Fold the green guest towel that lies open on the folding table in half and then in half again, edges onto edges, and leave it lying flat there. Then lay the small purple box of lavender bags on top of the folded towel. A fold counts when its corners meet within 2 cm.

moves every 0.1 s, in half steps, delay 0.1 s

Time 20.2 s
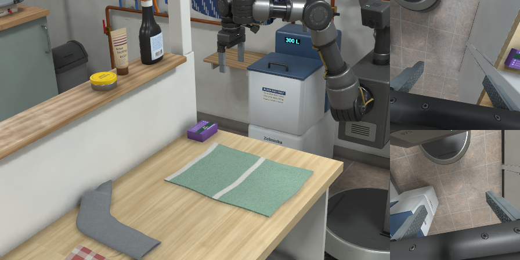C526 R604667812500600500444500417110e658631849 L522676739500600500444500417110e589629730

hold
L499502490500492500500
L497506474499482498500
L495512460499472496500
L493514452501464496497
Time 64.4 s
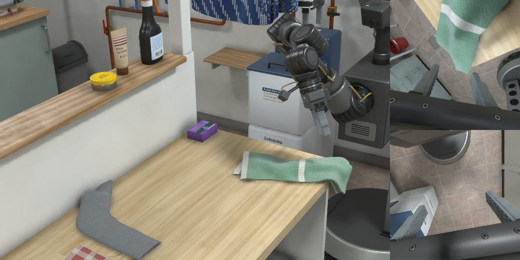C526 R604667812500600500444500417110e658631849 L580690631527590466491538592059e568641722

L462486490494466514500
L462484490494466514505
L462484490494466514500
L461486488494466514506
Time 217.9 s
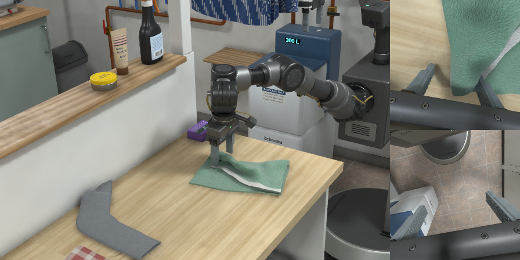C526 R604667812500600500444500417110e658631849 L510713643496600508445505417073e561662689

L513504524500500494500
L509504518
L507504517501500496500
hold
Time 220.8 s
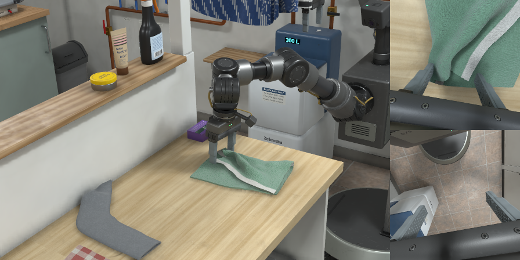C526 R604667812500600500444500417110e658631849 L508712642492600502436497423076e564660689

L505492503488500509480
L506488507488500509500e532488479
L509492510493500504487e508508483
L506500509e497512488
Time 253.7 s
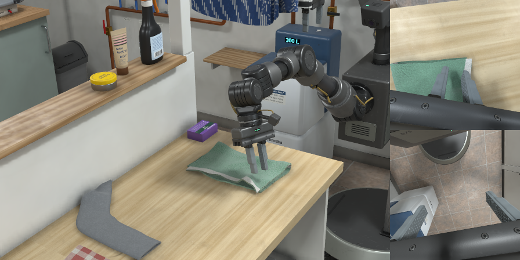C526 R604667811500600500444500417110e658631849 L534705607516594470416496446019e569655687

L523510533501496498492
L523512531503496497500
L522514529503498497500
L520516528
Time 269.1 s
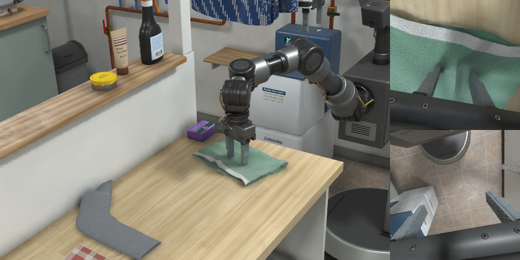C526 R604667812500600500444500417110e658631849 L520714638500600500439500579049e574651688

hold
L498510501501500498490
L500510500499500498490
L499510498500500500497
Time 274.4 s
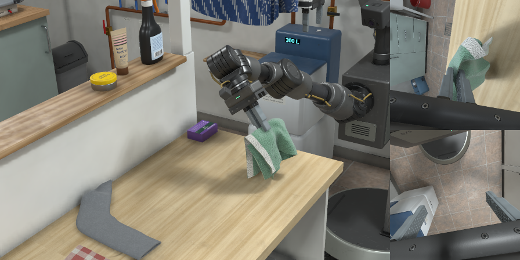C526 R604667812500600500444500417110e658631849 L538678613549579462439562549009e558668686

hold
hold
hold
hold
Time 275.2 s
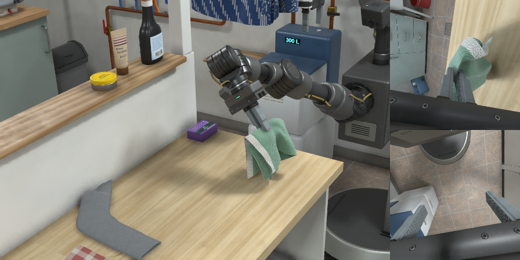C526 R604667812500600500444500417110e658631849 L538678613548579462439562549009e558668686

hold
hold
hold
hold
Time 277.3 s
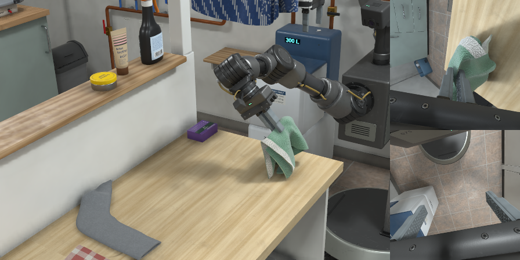C526 R604667811500600500444500417110e658631849 L549685625560577479438562549009e554662702

L501498502500500500500
hold
L500498500
hold
L502498501
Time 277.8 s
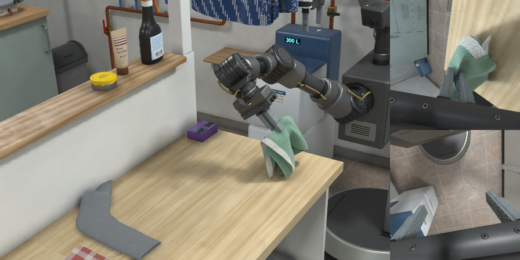C526 R604667812500600500444500417110e658631849 L549684626560577479438562549009e554662702

hold
hold
hold
L500498500
L491498505
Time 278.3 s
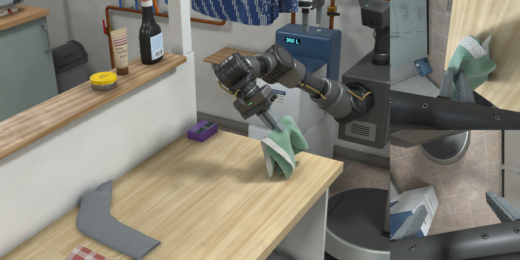C526 R604667812500600500444500417110e658631849 L549684626560577479438562549009e554662702

L475498515496502499500
L463498523491504498500
L455498527487504499500
L455502525487502499500
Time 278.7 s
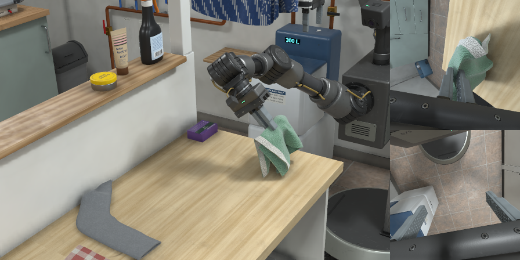C526 R604667812500600500444500417110e658631849 L543684629560575473440565547009e551663706

L457506524489502499500
L456512522492502500500
L454514523492502502500
L454518523493500504500
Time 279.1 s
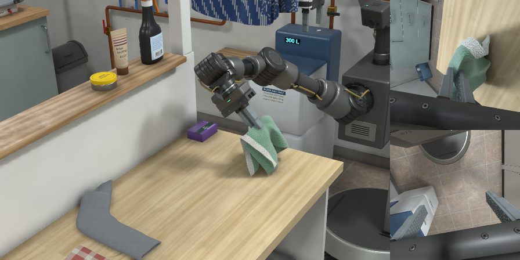C526 R604667812500600500444500417110e658631849 L534686633560574468440567544009e548666708

L456522522495500505500
L458526520498498507500
L460532519501498510500
L463534516503498512500
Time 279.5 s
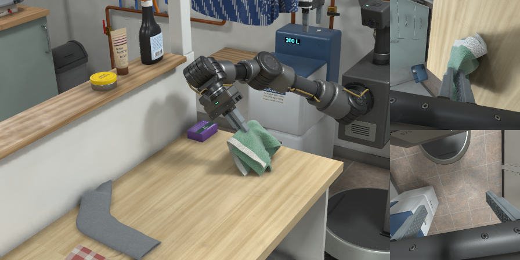C526 R604667812500600500444500417110e658631849 L524692638556576466437565541009e545671709

L467532515503498512500
L476524511503498510500
L487512506
hold
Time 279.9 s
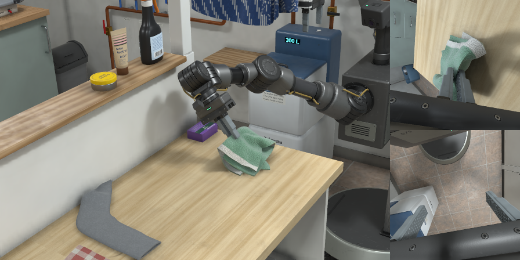C526 R603667812500600500444500417110e658631849 L519697640552579468433561542008e544673708

L502500499501500502500
hold
L501498502
hold
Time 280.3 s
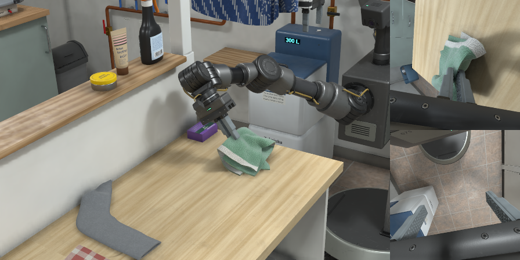C526 R604667812500600500444500417110e658631849 L519697640551580468432560542008e544672708

hold
L500500500
L495506504501500504500
L485516512505500509500
L476522519508500512500
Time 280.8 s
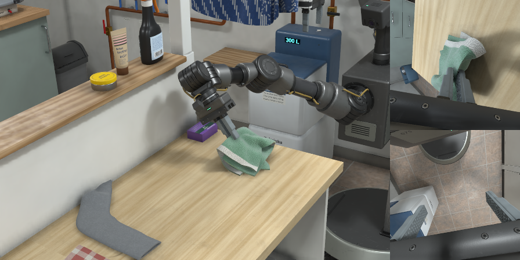C526 R604667812500600500444500417110e658631849 L518697641551580469432560542008e544672709

L471526522508500514500
L471526522510500514500
L471524524510502514500
L473522524511502516500
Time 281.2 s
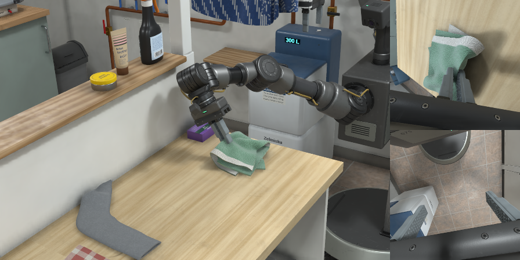C526 R604667812500600500444500417110e658631849 L513702645543586473427551545008e544672709

L472522526509502516500
L472520526511502516500
L472516526511504516500
L478510518508504512500
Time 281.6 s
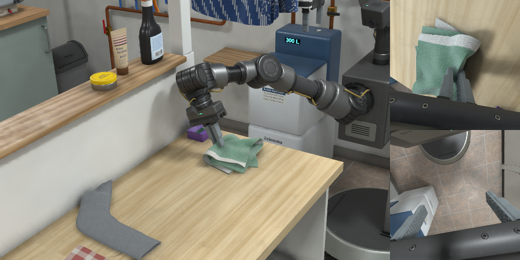C526 R604667812500600500444500417110e658631849 L507707650534592478423540550008e545670709

L488504509504502507500
L497500503
hold
hold
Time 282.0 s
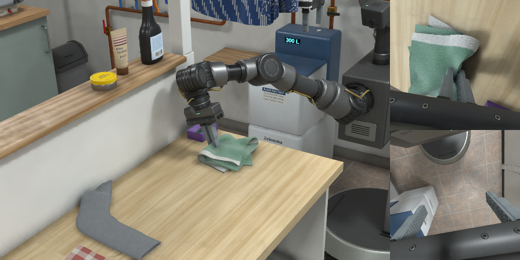C526 R604667812500600500444500417110e658631849 L504708652528594481422534552008e546669709

L499502502500500500514
L497504503499500498532
L491506506
L488504508500500500520
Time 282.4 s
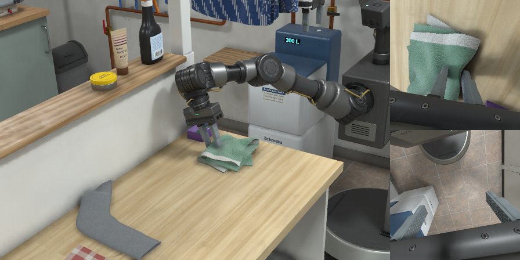C526 R604667812500600500444500417110e658631849 L503709653529594481422535552040e545670709

L488498508502500501500
L491492506504500505500
L491472506506498509500
L492452508508492514504
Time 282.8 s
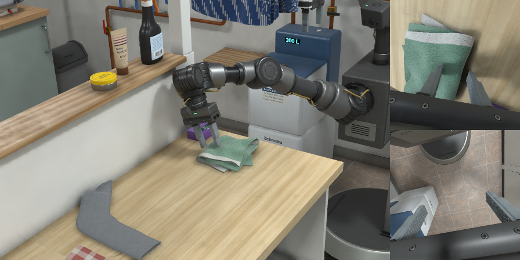C526 R603667812500600500444500417110e658631849 L501707655526595483421531552046e545671708

L501452504506480515500e517482479
L501500502500500500500
hold
hold
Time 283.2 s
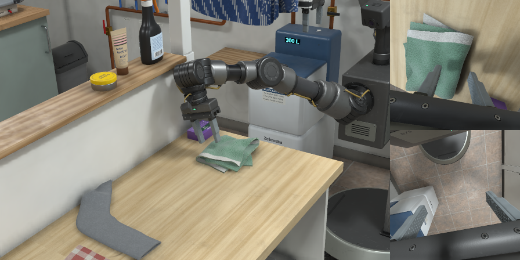C526 R604667811500600500444500417110e658631849 L500706655525596485420529552050e546671707

hold
hold
L502498499505498509505
L502496499511496518500
L506486498515492525500
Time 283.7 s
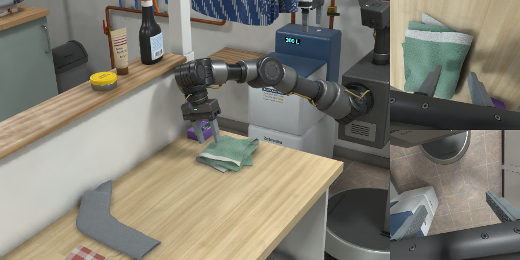C526 R603667812500600500444500417110e657631849 L500706655519597488417522552054e548668706

L510480497515486525497
L512476497513480524500
L514476496509474518496
L515480496505468511500
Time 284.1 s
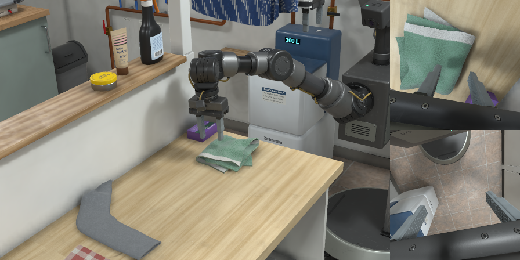C526 R604667812500600500444500417110e657631849 L503701654503600499409504541051e555661702

L515486496501464504500
L515488496501464502500
L515488496500464500500
L517488495500464500500
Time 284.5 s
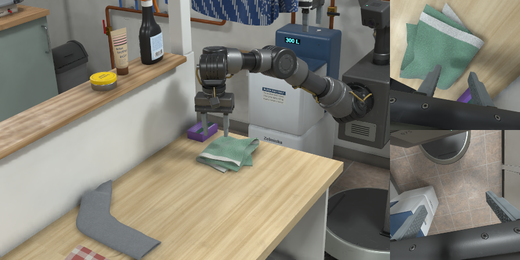C526 R604667812500600500444500417110e658631849 L506698653501600500401501516051e556660701

L517490495500462500503
L517490495500462500500
L517490495498464501500
L515488496500464500500
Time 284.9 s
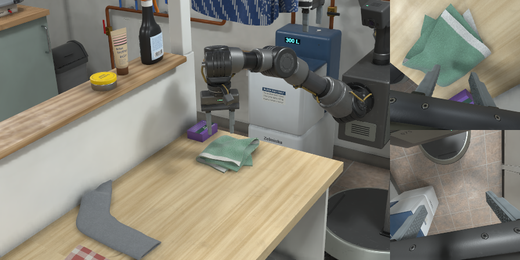C526 R604667812500600500444500417110e658631849 L509696652500600500401500489054e556659701

L517488495500464500500e508490500
L517492493500464500500e510488499
L519494495500464500500
L520498490499462498503
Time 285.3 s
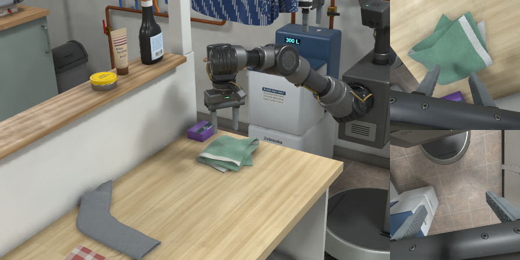C526 R604667812500600500444500417110e658631849 L513694651500600500407500463054e558658701

L520502488498464499500
L520506488498464499500e503498497
L520506490499464498500e508494498
L520506490499464496500e505496496
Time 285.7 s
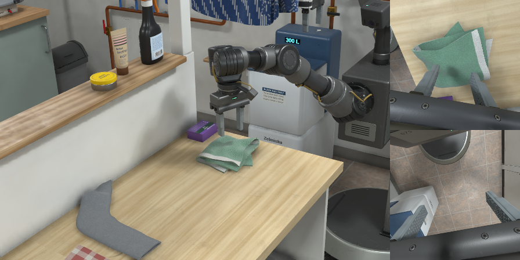C526 R603667812500600500444500417110e658631849 L516695649501600499418500443057e558658701

L520506488497464497500e505496496
L519506487497462497500e507494496
L522504488499462498503e511492495
L522504488499464498500e507496494
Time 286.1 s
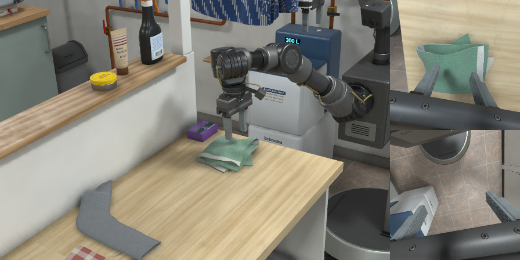C526 R603667812500600500444500417110e658631849 L520696646503600498436501423057e559656700

L520506488498464499504e505498495
L520506488497464497500e507496496
L520506490499464496506e509494495
L522504490498464499500
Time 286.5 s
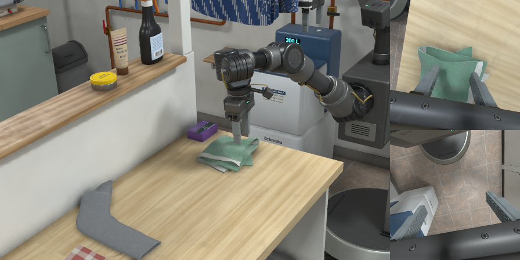C526 R603667812500600500444500417110e658631849 L525698644505600498459501409058e561656699

L520504490498464499500e506498492
L516506491499470498500e507496494
L512504492499478498500e505498495
L507502496499488498500
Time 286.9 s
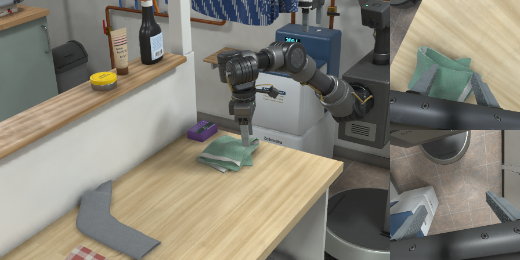C526 R604667812500600500444500417110e658631849 L528699642507600499481500402063e563655697

L504500499500494500500
hold
hold
hold
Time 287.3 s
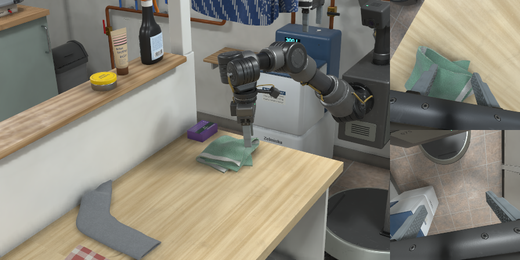C526 R604667812500600500444500417110e658631849 L529699642507600499485500401063e563655697

L501510504506490498500
L500522506512480499500
L500528506515474500500e499512482
L502530506515474500500e507506479
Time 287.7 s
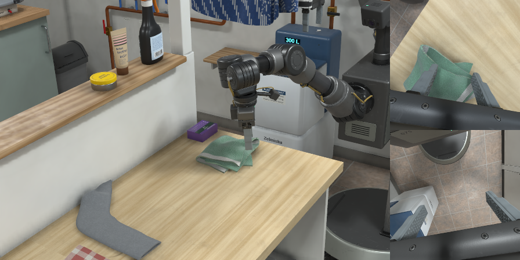C526 R603667812500600500444500417110e658631849 L529703643507600507497507400063e562657695

L504534507512482499500e509506479
L502538506508488500500e509506479
L499538502504494501500e513502478
L500532500e511502480
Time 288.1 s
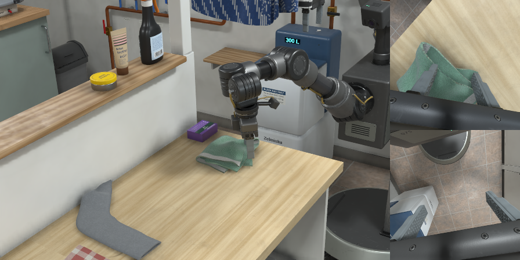C526 R603667812500600500444500417110e658631849 L529710644506599514507513401063e564658690

L502516501e506502490
Le501500498
hold
hold
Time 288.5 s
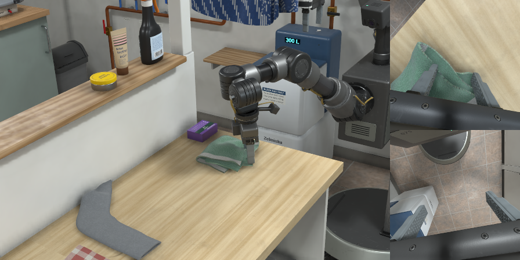C526 R604667812500600500444500417110e658631849 L529712644506599514507514401063e565658689

L500502500
L500502500
L499504498498500499500
L499506498496500499500
L500506500496500499500e506496498
L500504500e508494498
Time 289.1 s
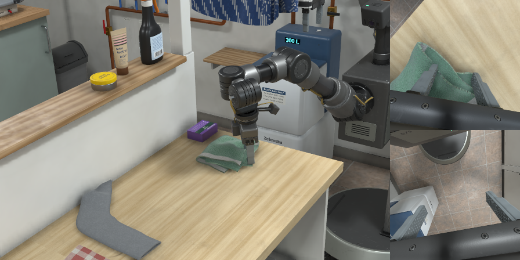C526 R604667812500600500444500417110e658631849 L529713644506599513507512401063e565658689

L499504498498500499500e504496499
hold
hold
hold
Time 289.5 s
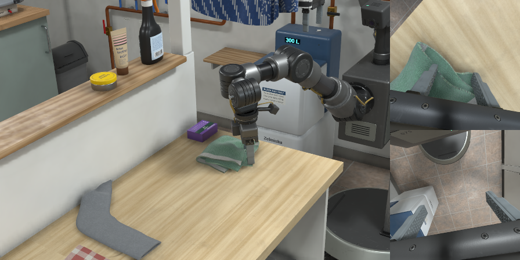C526 R604667812500600500444500417110e658631849 L529713644506599512507511401063e566657689

L497504497500506500505
L495504495498510501510
L494506493498512499500
L494504493498514499513
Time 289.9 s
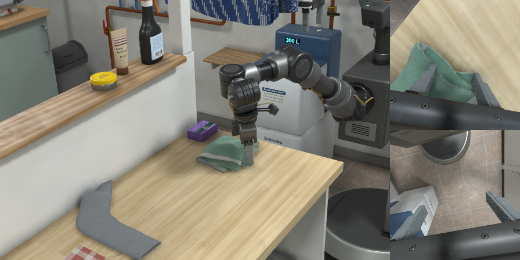C526 R604667812500600500444500417110e658631849 L529713643507599511502511401072e566657689

L494504493498514499500
L494504493496512501506
L494504491496510501500
L494504491498510501506
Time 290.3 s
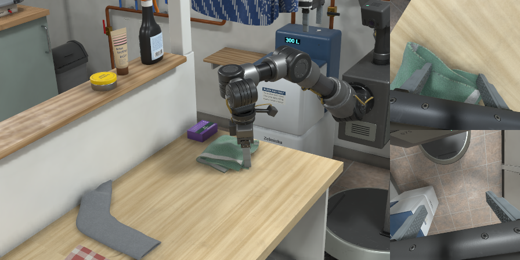C526 R604667812500600500444500417110e658631849 L528713642508599509492510401084e565658689

L494504491498510499500
L494504493498510501505
L495504491498510501500
L496504493498508501500
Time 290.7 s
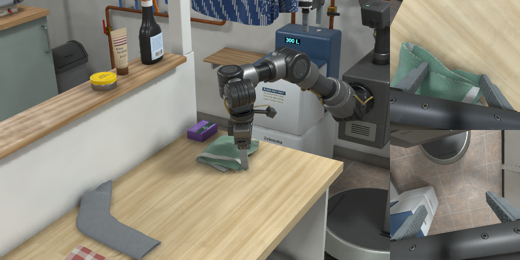C526 R604667812500600500444500417110e658631849 L527713641508599508486509401095e564658690

L496504495498506499500
hold
hold
hold
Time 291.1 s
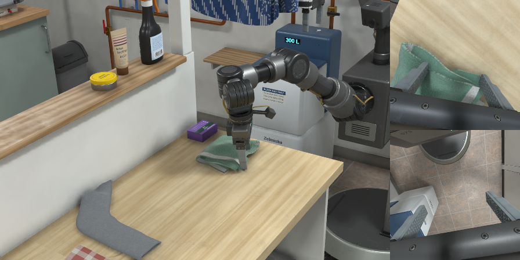C526 R604667812500600500444500417110e658631849 L526713640509599508483509402095e564659690

L498504494496502501504
L495506491496506501509
L494506491496508501500
L494504493498508501506
L494504493498506501500
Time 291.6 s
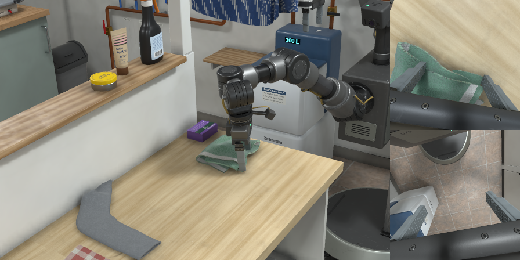C526 R604667812500600500444500417110e658631849 L526713639508599506479508403109e564659689

L496504493498506501500
L496504493
hold
hold
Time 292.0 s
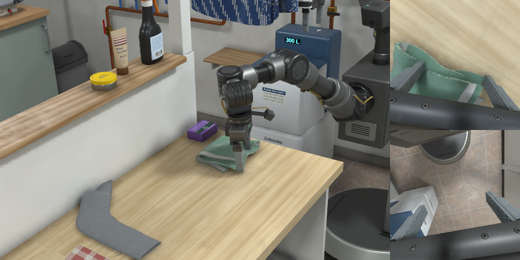C526 R604667812500600500444500417110e658631849 L525713638508599506476508403110e563660689

hold
L499502498490500501500
L499498498484500502490
L502496501484496502500
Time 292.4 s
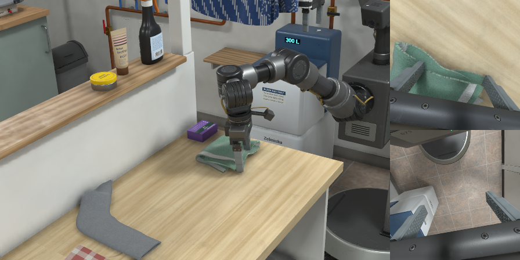C526 R604667812500600500444500417110e658631849 L525713638508600503475505403110e564659689

L505500505488492501490e526476497
L505502505494490500492
L506504507498490501486
L505506505500490500500e516488498
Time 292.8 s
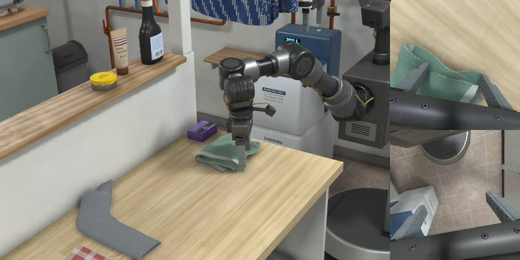C526 R604667812500600500444500417110e658631849 L526712640507600498482499402086e568655689

L504506505502492499500e512490499
L503508503506494498500
L501510502510498497500
L500510500510500497500
